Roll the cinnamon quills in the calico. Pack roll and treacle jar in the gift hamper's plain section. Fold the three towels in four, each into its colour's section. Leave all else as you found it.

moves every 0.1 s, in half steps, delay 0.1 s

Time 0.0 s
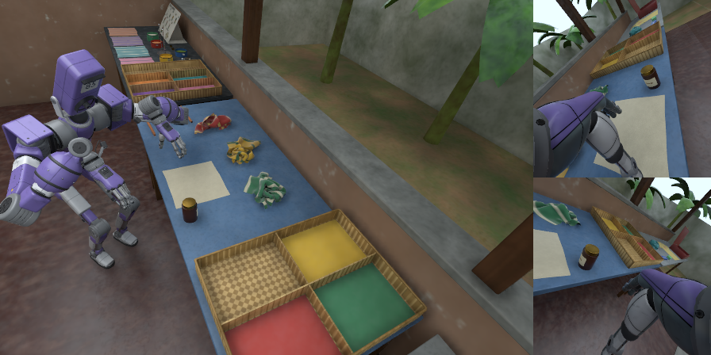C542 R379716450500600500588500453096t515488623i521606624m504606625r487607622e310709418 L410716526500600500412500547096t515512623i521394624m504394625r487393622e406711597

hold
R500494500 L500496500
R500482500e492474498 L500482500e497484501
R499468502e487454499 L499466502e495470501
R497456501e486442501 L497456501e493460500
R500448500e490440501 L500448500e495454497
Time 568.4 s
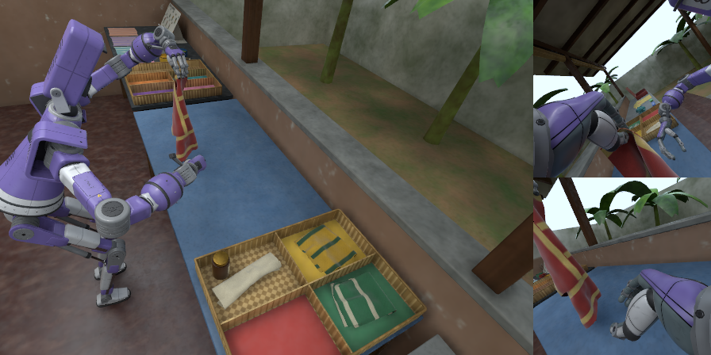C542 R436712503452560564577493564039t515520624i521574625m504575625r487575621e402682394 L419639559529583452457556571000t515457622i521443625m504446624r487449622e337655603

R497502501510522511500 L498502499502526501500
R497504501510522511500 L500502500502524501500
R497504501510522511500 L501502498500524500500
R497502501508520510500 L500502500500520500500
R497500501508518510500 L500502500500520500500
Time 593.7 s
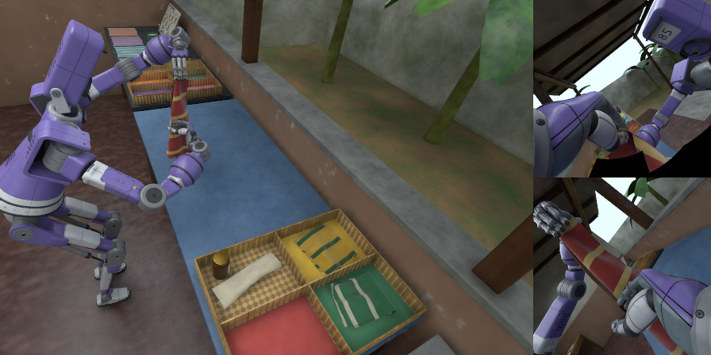C542 R411690540404500528528500596027t515525625i521568626m504568625r488569622e414706440 L418640558510583445485556582000t515457622i521443625m504445624r487449622e353652592

R492518498
R491524499
R489526498
R489524498
R494520499
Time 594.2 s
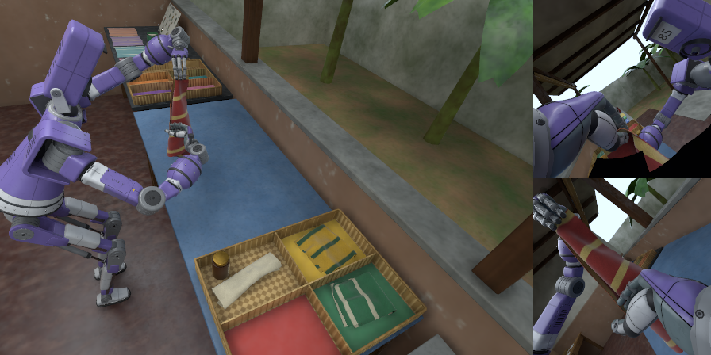C542 R408694539404500528528500596027t515525625i521568626m504568625r488569622e412709439 L418640558510583445485556582000t515457622i521443625m504445624r487449622e353652592

R496514500
R498508499
hold
R500500500
hold
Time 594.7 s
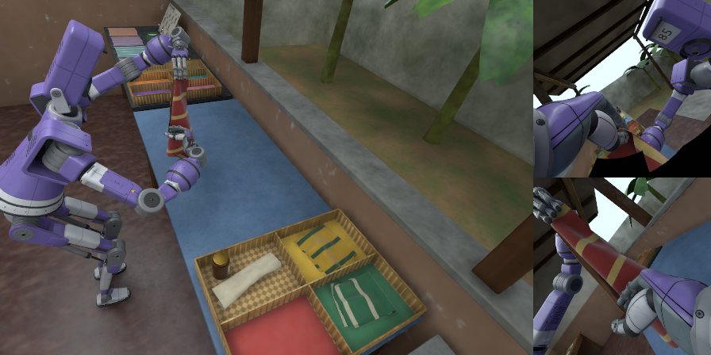C542 R407698539404500528528500596027t515525625i521568626m504568625r488569622e411711438 L418640558510583445485556582000t515457622i521443625m504445624r487449622e353652592

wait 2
R506500501
R514500504
R524500507
R527500509
R524500507
R518500506t500499500i500502500m500502500r500502500
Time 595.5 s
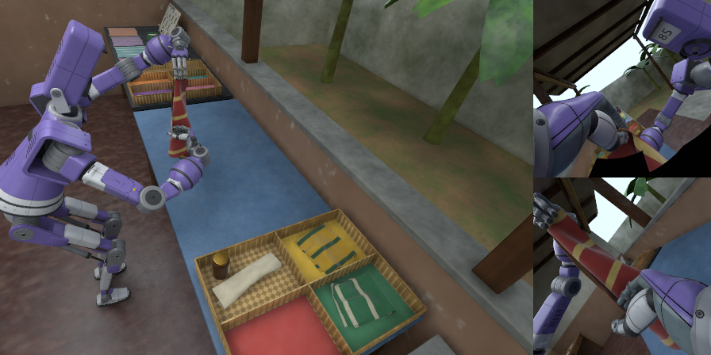C542 R412698540404500528528500596027t515525625i521568626m504568625r488569622e412710441 L418640558510583445485556582000t515457622i521443625m504445624r487449622e353652592

R509500505502504501500
R500502504502510504500t500498500
R493502505501518505500t500498500i500502500m500502500r500502500
R489502510503524506500t500498500e485516466
R487504514505528507500t500497500i500502500m500502500r500502500
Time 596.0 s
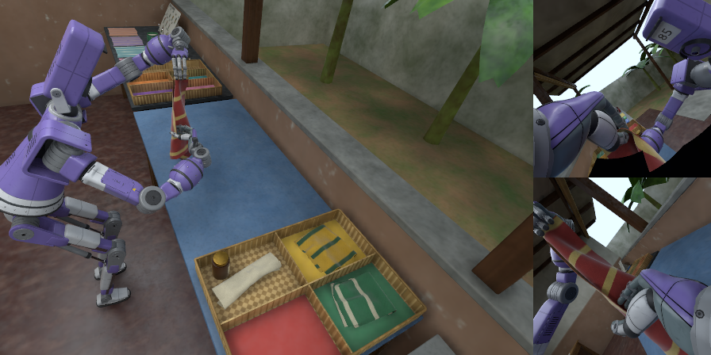C542 R413698542406497535535500594031t515524625i521570626m504570625r488571622e411711441 L418640558510583445485556582000t515457622i521443625m504445624r487449622e353652592

R485504514506528510500t500498500
R486504513506528510500t500497500i500503500m500503500r500502500
R487504511504526509500i500502500m500502500
R490502508503520506500t500497500i500503500m500503500r500503500
R494502506504514505500
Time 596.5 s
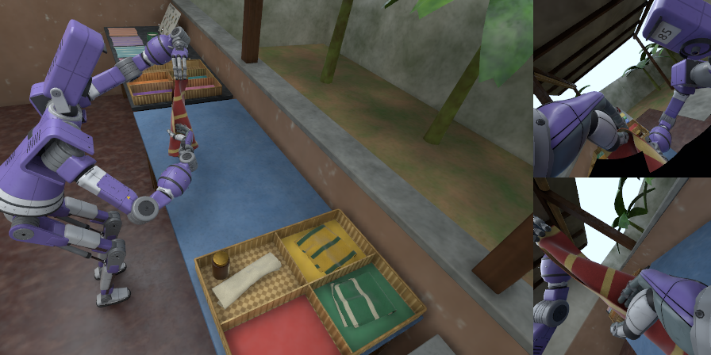C542 R410698547419488558558500581038t514520625i521574626m504574625r487574622e405718432 L418640558510583445485556582000t515457622i521443625m504445624r487449622e353652592

R498502503502508504500
hold
R500500500
hold
hold
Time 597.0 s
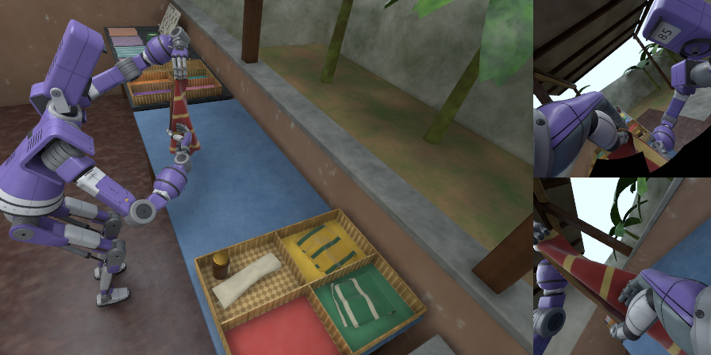C542 R410698547423486562562500578041t514518625i521575626m504575625r487576622e403719431 L418640558510583445485556582000t515457622i521443625m504445624r487449622e353652592

hold
hold
hold
hold
hold
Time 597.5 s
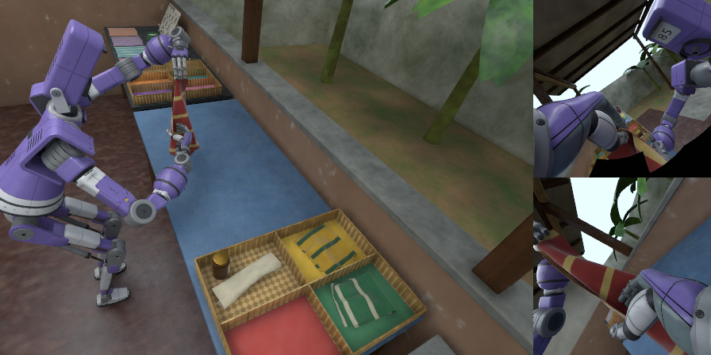C542 R410698547423486562562500578041t514518625i521575626m504575625r487576622e403719431 L418640558510583445485556582000t515457622i521443625m504445624r487449622e353652592

hold
hold
hold
hold
hold
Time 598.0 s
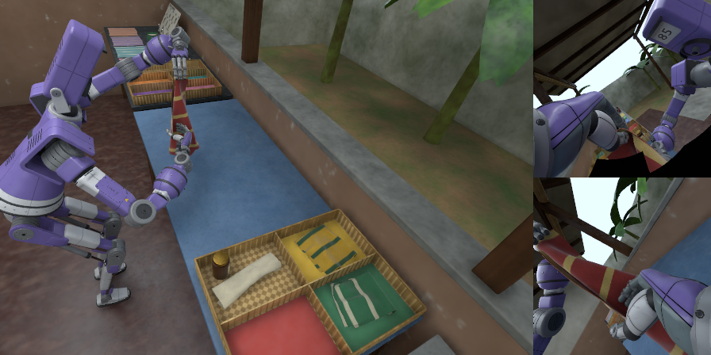C542 R410698547423486562562500578041t514518625i521575626m504575625r487576622e403719431 L418640558510583445485556582000t515457622i521443625m504445624r487449622e353652592

hold
hold
hold
hold
hold
hold
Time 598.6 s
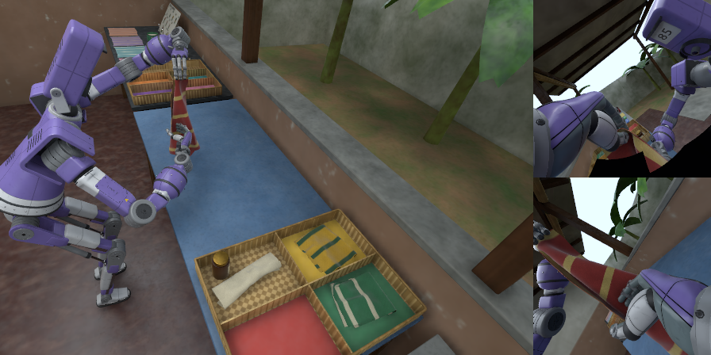C542 R410698547423486562562500578041t514518625i521575626m504575625r487576622e403719431 L418640558510583445485556582000t515457622i521443625m504445624r487449622e353652592

hold
hold
hold
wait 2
R499500502500502500500t501502500i500498500m500498500r500498500
R499500502500506500500t501504500i500496500m500497500r500497500
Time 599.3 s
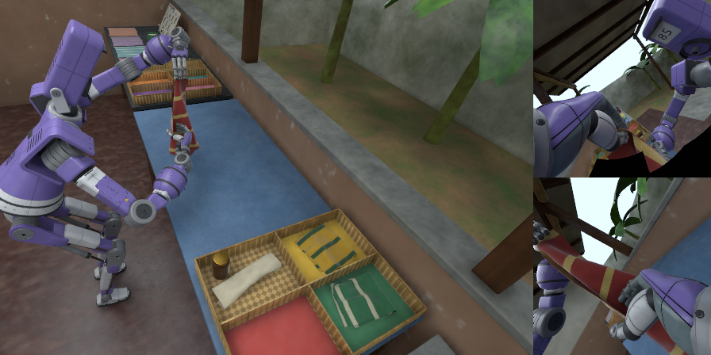C542 R410698547423486562562500578041t514518625i521575626m504575625r487576622e403719431 L418640558510583445485556582000t515457622i521443625m504445624r487449622e353652592

R498500503498512499500t501505500i500497500m500499500r500494500
R498500503498514499500t501509498i500495499m500498499r500494500
R498502503500516500500t500501500i500499500m500499500r500497500
R498502503500516500500t500504499i500496499m500498500r500496500
R498500503500512500500t499498501i500499501r500499500
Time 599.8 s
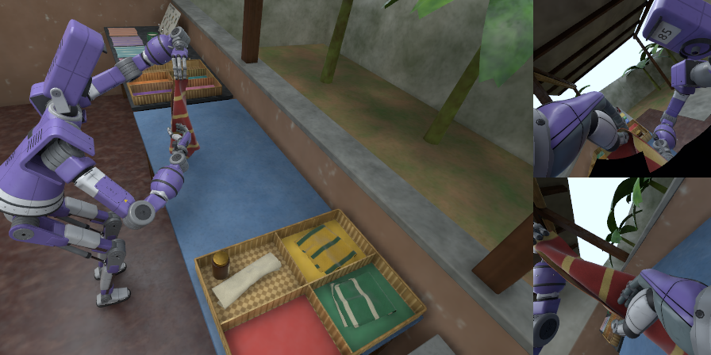C542 R410699549429486569570500571030t516526624i521570625m504572625r487569622e403718428 L418640558510583445485556582000t515457622i521443625m504445624r487449622e353652592

R501500503500508500500t499503500i500495500m500495500r500497500
R502502504
R505500503500498500500t500504500i500495500m500495500r500496500
R507498504500492500500t500503500m500495500
R507500504500490500500i500498500m500499500r500495500
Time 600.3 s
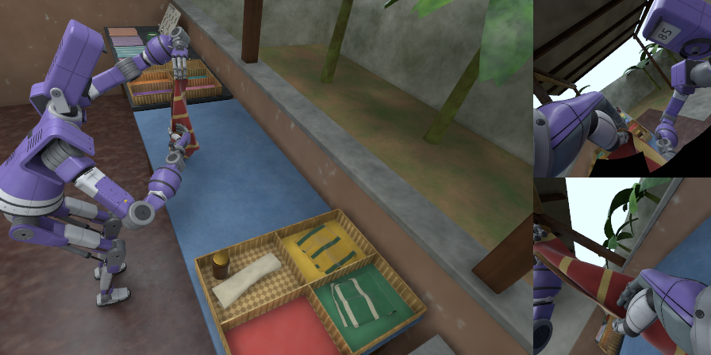C542 R410699550433486573574500567023t515528624i521565625m504567625r487566622e403718428 L418640558510583445485556582000t515457622i521443625m504445624r487449622e353652592

R507500504500488500500t501509498i500494498m500498499r500495500
R507500504500486500500t500503500i500495500m500496500
R507500504500486500500t500503500
R505500503500488500500i500497501m500496501r500497500
R503500502500492500500t500502501m500495500
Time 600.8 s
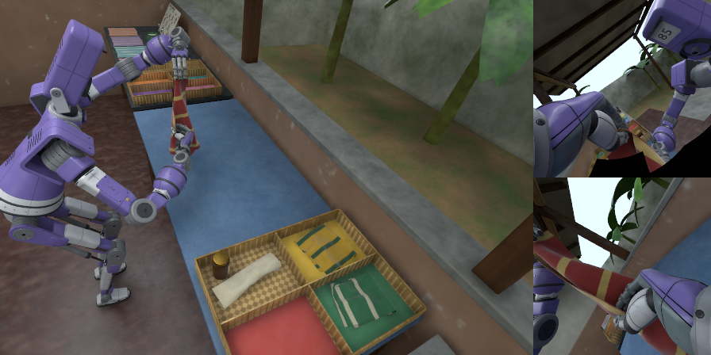C542 R412699550425486564565500576011t515533624i521559626m504561625r488559622e404719434 L418640558510583445485556582000t515457622i521443625m504445624r487449622e353652592

R502500501500494500500t500503501
Rt500501499i500497499m500499499r500497500
R502500501t501508497i500492498m500497499r500493500
Rt501512496i500490497m500496499
Rt501512496i499491497
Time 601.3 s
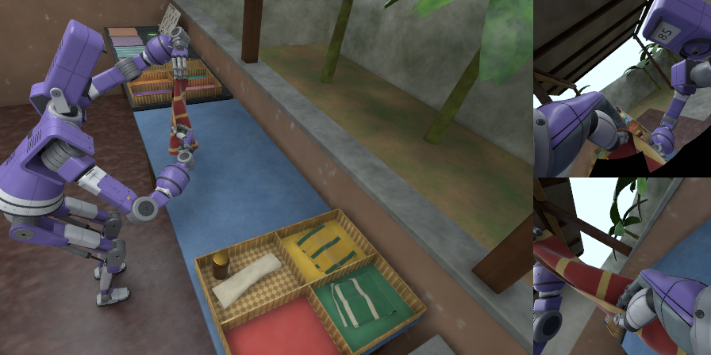C542 R412699551422486562562500578004t516537623i521554625m504557625r487555622e404719435 L418640558510583445485556582000t515457622i521443625m504445624r487449622e353652592

Rt501513496m500497499
Rt501514495i499491497
R498500499m500498499r500499500
Ri499490496m500497499
Rt501514495i499489496
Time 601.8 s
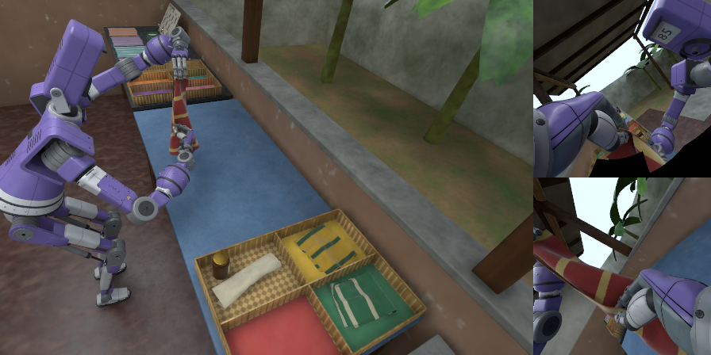C542 R412699551422486562562500578000t515539623i521554625m504554624r487550622e404719435 L418640558510583445485556582000t515457622i521443625m504445624r487449622e353652592

hold
Rr500499500
Rt502515495
hold
Rm501497499
Ri499488495r500499500
hold
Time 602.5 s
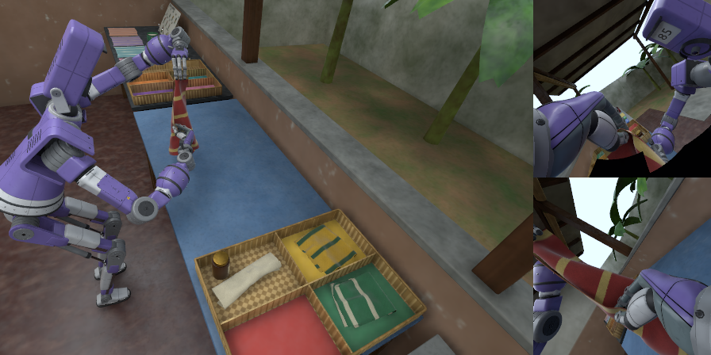C542 R412699550422486562562500578000t515540624i522554626m505553624r487548622e404719435 L418640558510583445485556582000t515457622i521443625m504445624r487449622e353652592

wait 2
R499498497499500497500
R500498496498502496500 L501500503500496500500
R501496491492504493500e515476479 L500502504500494500500
R498494487490504489500e520464470 L497502505500490500500e479502516
R499492481487506486500 L497502505500488500500
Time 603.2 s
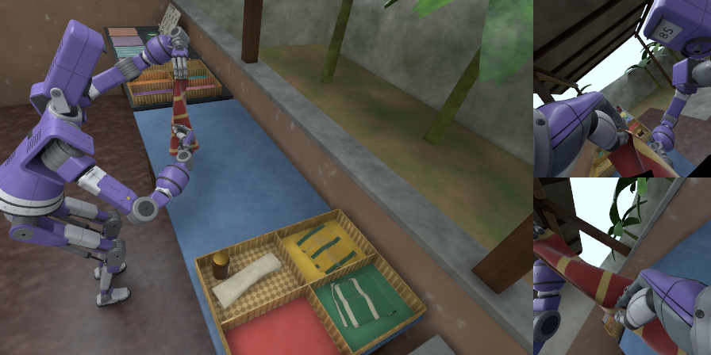C542 R412698550423490563563501577000t515540624i522553626m505553624r487548622e406717433 L418640559512583445483556581000t515457622i521443625m504445624r487449622e352653593

R499490478486506485500 L496502507500486500500
R500490477482508483500 L495504509500484500500
R502490476481508482500 L495502509498482499500
R502488473480508479500 L497504510498480499500
R501488475480508479500 L497504510500480500500
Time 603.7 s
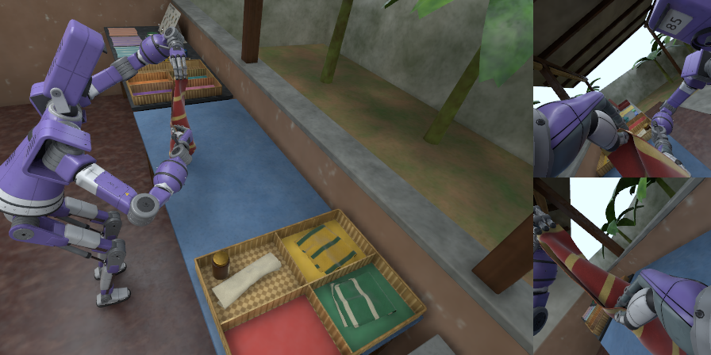C542 R412697543428513568569502573000t515540624i522553626m505553624r487548622e413698420 L417641561520583448471556577000t515457622i521443625m504445624r487449622e343655600

R502486473478510478500 L498504508500480500500
R502486473480510479500 L498504508500480500500
R503486474482508480500 L496506507500480500500
R504488477483508481500e499442481 L497506505500480500500e464502514
R508488479482508483500 L498504503500480500500
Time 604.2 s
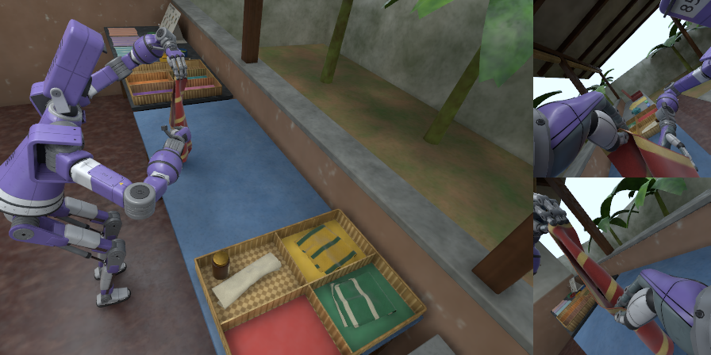C542 R413694537439538569575500566000t515540624i522553626m505553624r487548622e415678412 L417642563529583453457556571000t515457622i521443625m504445624r487449622e334657605

R510486478484508484500 L498504503500480500500
R512484479484508484500 L498504503500480500500
R514482480485510482500 L498506503500478500500
R512482479485510482500 L496504502500476500500
R515480479484510484500 L498506503500476500500
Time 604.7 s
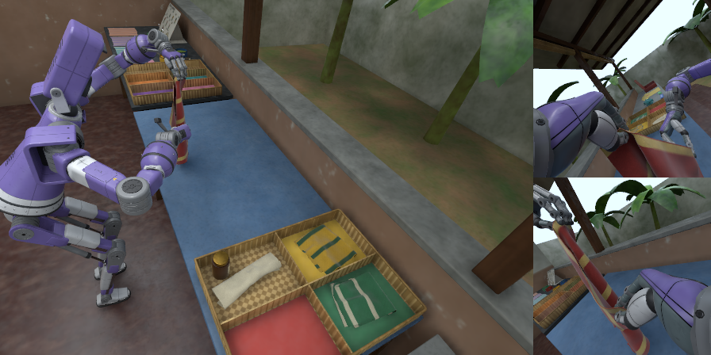C542 R416691531450555567580498560000t515540624i522553626m505553624r487548622e414672409 L417643564537583458445556562000t515457622i521443625m504445624r487449622e327658607

R515478479484508484500 L499506502500474500500
R517478480485508482500 L499506502500474500500
R517478480485508482500 L499506502500476500500e469490505
R517476480485510482500t502515494 L499506502500474500500
R517476480485510482500 L499506502500474500500
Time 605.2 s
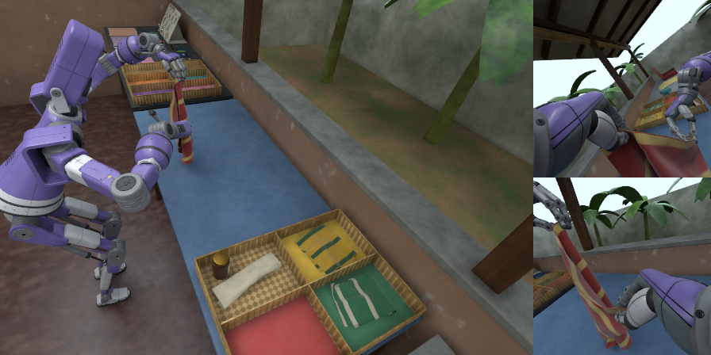C542 R421686526466571562584492554000t515540624i522553626m505553624r487548622e413666407 L417645565545583468432555548000t515457622i521443625m504445624r487449622e319656610

R517474480486508480500 L497506501500474500500
R517474482486506480500 L499508502502474501500
R516476484488506481500 L500508500502474501500
R516474484489508480500 L500510500502474501500
R518470485488508477500 L500510500499474502500e488482497
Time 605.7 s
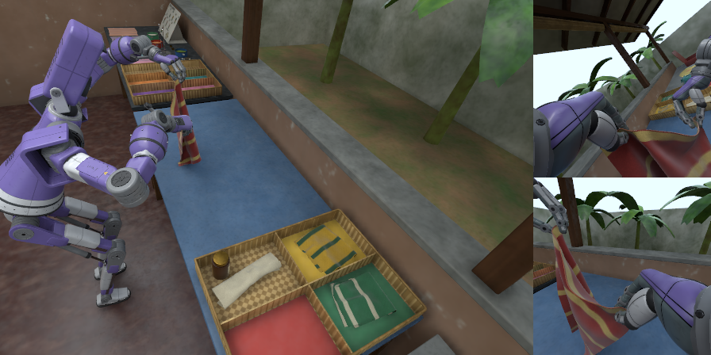C542 R426680520484582555586484549000t515540624i522554626m505553624r487548622e412661407 L417647566551584480422555531000t515457622i521444625m504445624r487449622e313654610

R521464484487506474500 L499512502499472502500
R524460486486506473500e499470509 L499510502500470500500
R527456486488506470500e496466507 L500512500502468501500
R526456487488504470500e497472505 L500512500502468501500
R526456487488504470500e499478506 L502512501500468500500
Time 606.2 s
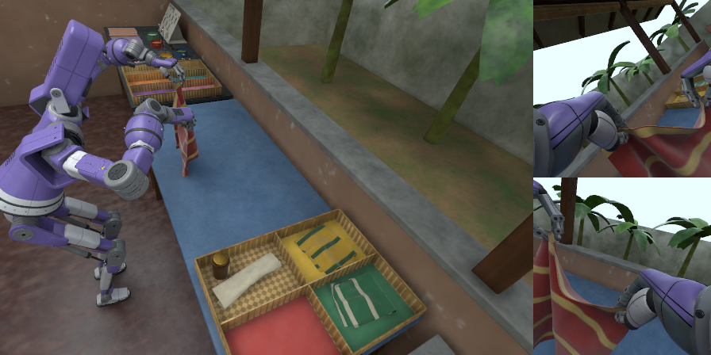C542 R433671516508589545583469547000t515540624i522554626m505553624r487548622e412654409 L417650567554584494416554509000t515457622i521444625m504445624r487449622e312650609

R526458487488504470500e500484507 L502512501499470502500
R525458489489504471500e499484509 L502512501499472502500
R523462493490504473500 L501512498500474500500
R520466493491504476500 L500510500500478500500
R517474494492502482500 L500508500500482500500
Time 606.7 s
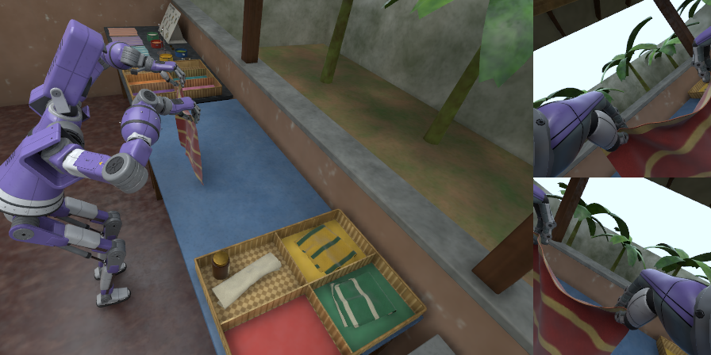C542 R441659512533588535574453548000t515540623i522554626m505553624r487548622e412649410 L417653567553584508417554486000t515457622i521444625m504445624r487449622e316647608

R512482495495500488500 L500506500501486503500
R508488498498500492500 L500504500502492501500
hold
R500498500 L500502500500498500500
hold
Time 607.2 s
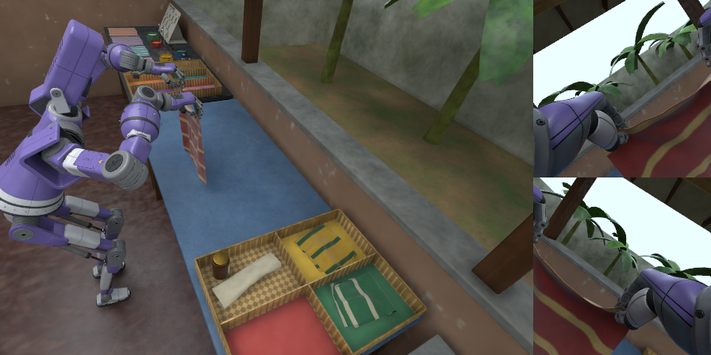C542 R444655511543585531569447549000t515540623i522554626m505553624r487548622e411648411 L417655568551585514418553478000t515457622i521444625m504445624r487449622e319646607

hold
hold
B497498500
B491492500
B482484500
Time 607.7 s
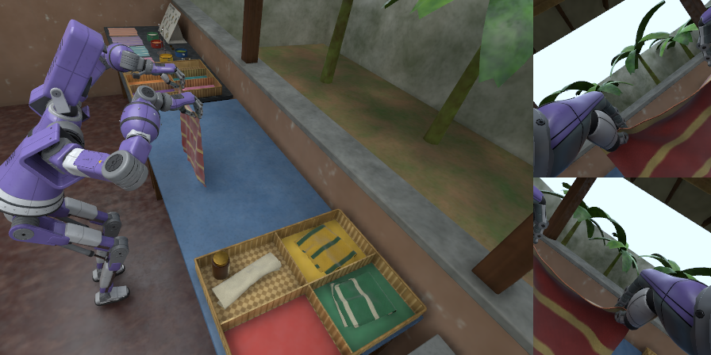C542 R444655511543585531569447549000t515540623i522554626m505553624r487548622e411648411 L417655568551585514419553477000t515457622i521444625m504445624r487449622e319646606

L497496494 B473476500
B467471501
B464469501
B464469500
B468472500
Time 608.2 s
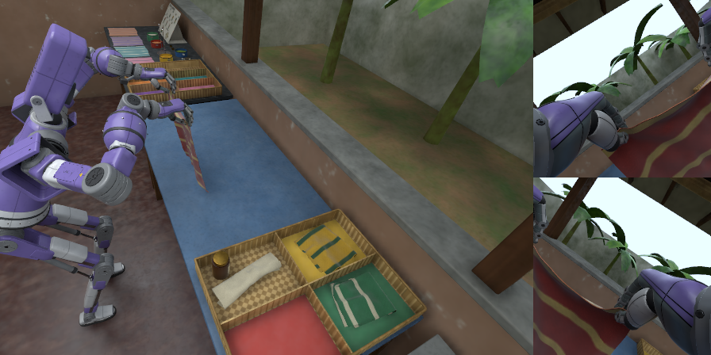C542 R435655491543585531569447550000t515540623i522554626m505553624r487548622e402648388 L408655548551585514419553477000t515457622i521444625m504445624r487449622e310646584

B474477500
B481483500
B491492500
hold
hold
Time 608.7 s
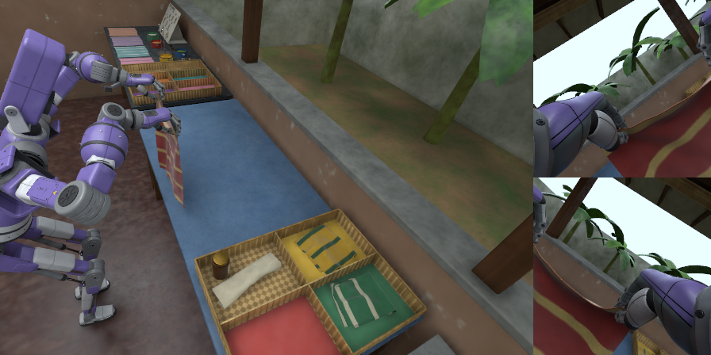C542 R430655478543585532569447549000t515540623i522554626m505553624r487548622e397648378 L402654534551584515419553477000t515457622i521444625m504445624r487449622e305646574

hold
hold
hold
hold
hold
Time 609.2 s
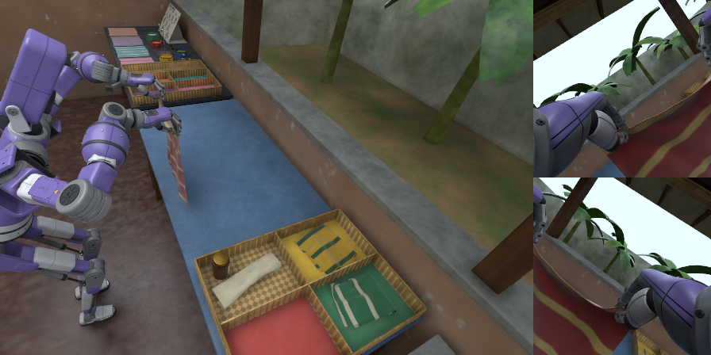C542 R430655479543585531569447549000t515540623i522554626m505553624r487548622e398648379 L403655535551585515419553477000t515457622i521444625m504445624r487449622e305646574

hold
hold
hold
hold
hold
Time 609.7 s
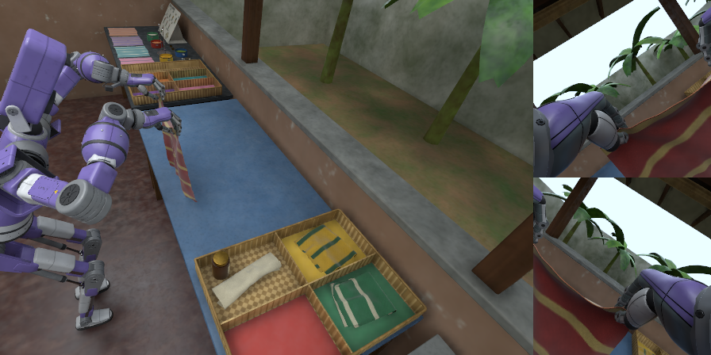C542 R430655479543585531569447549000t515540623i522554626m505553624r487548622e398648378 L403655535551585515419553477000t515457622i521444625m504445624r487449622e305646574

hold
hold
hold
hold
hold
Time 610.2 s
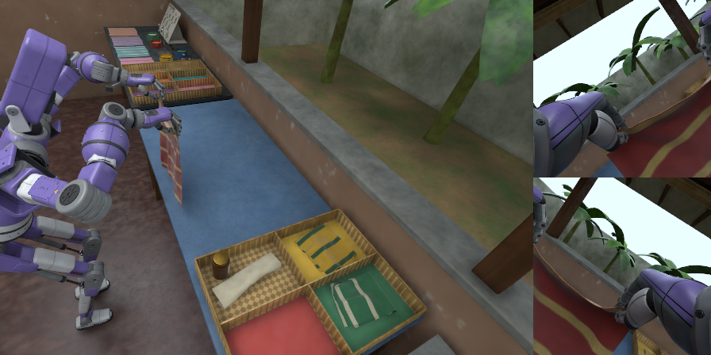C542 R430655479543585531569447550000t515540623i522554626m505553624r487548622e398648378 L403655535551585515419553477000t515457622i521444625m504445624r487449622e305646574

hold
hold
hold
hold
hold
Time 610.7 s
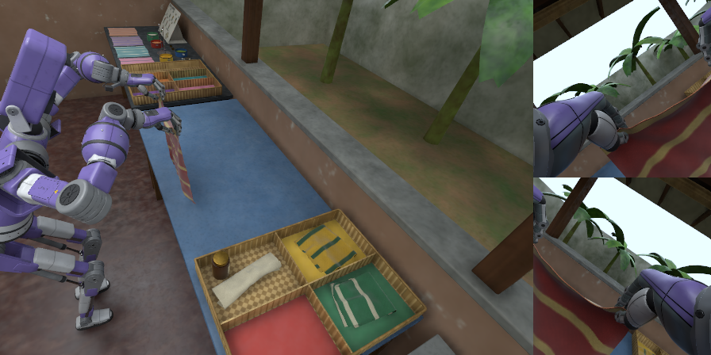C542 R430655479543585531569447550000t515540623i522554626m505553624r487548622e398648378 L403655535551585515419553477000t515457622i521444625m504445624r487449622e305646574

hold
hold
hold
hold
hold
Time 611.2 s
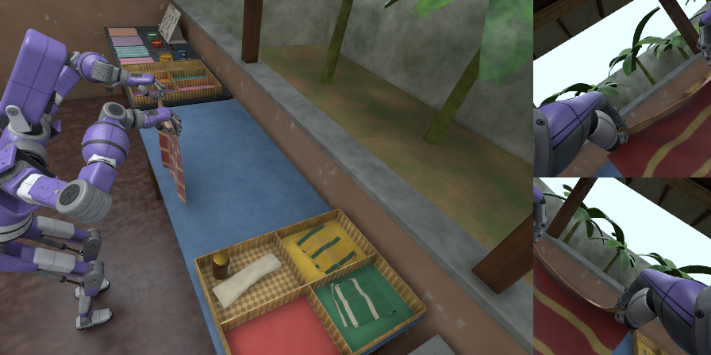C542 R430655479543585531569447550000t515540623i522554626m505553624r487548622e398648378 L403655535551585515419553477000t515457622i521444625m504445624r487449622e305646574

hold
hold
hold
hold
hold
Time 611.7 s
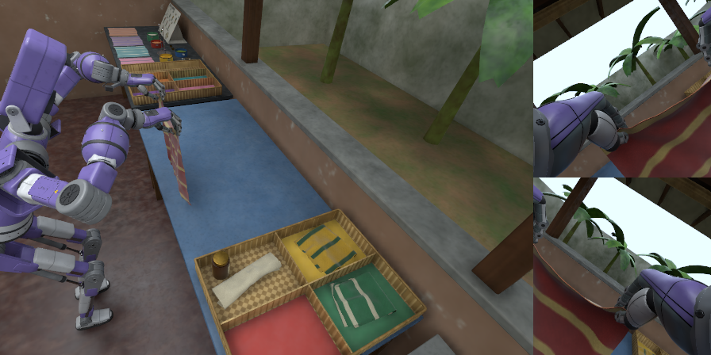C542 R430655479543585531569447550000t515540623i522554626m505553624r487548622e398648378 L403655535551585515419553477000t515457622i521444625m504445624r487449622e305646574

hold
hold
hold
hold
hold
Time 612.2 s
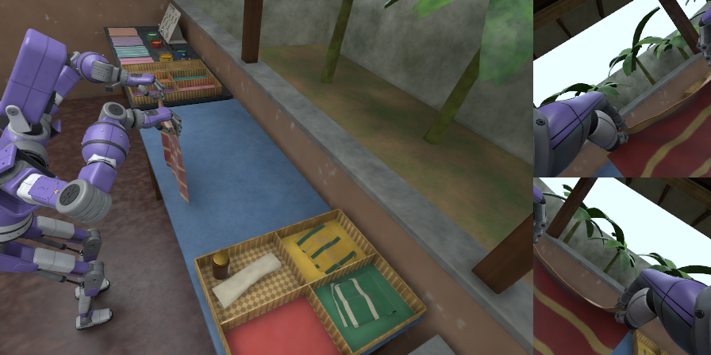C542 R430655479543585531569447550000t515540623i522554626m505553624r487548622e398648378 L403655535551585515419553477000t515457622i521444625m504445624r487449622e305646574

hold
hold
hold
hold
hold
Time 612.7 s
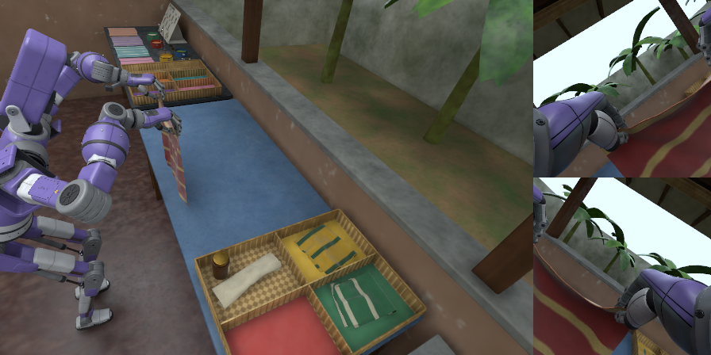C542 R430655479543585531569447550000t515540623i522554626m505553624r487548622e398648378 L403655535551585515419553477000t515457622i521444625m504445624r487449622e305646574

hold
hold
hold
hold
hold
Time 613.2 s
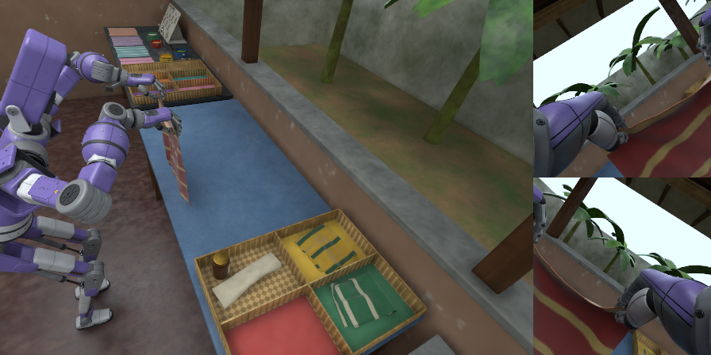C542 R430655479543585531569447550000t515540623i522554626m505553624r487548622e398648378 L403655535551585515419553477000t515457622i521444625m504445624r487449622e305646574

hold
hold
hold
hold
R502506501499500502500 L502506501499502502500
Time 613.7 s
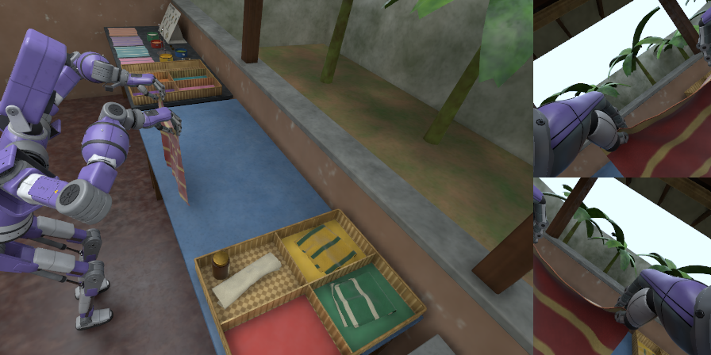C542 R430655479543585531569447550000t515540623i522554626m505553624r487548622e398648378 L403655535551585515419553477000t515457622i521444625m504445624r487449622e305646574

R504512500498500503500 L503512502498502503500
R506522501495500504500 L506522506499504506500
R508528502495500504500 L509528505498504508500
R510528503495502504500 L510530506498504508500
R511526504497502505500 L512526507499504506500
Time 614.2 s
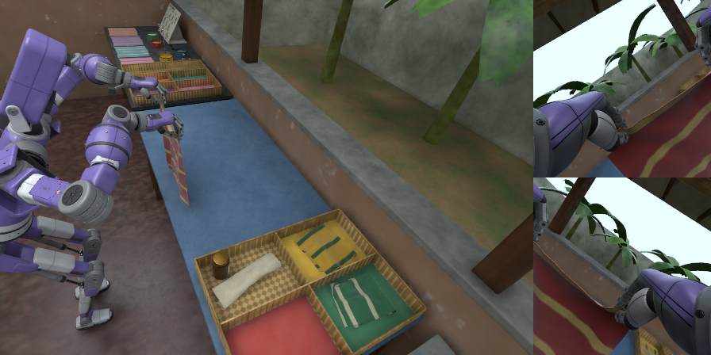C542 R431660479540587529571451551000t515540623i522554626m505553624r487548622e398649379 L404660536547587512415549479000t515457622i521444625m504445624r487449622e305648575

R515522506497500505500 L516522509500502504500
R520518509 L520516509
R525516512499500502500 L525516512499500502500
R531514514499500502500 L530514515498500503500
R535512516499500502500 L535514516
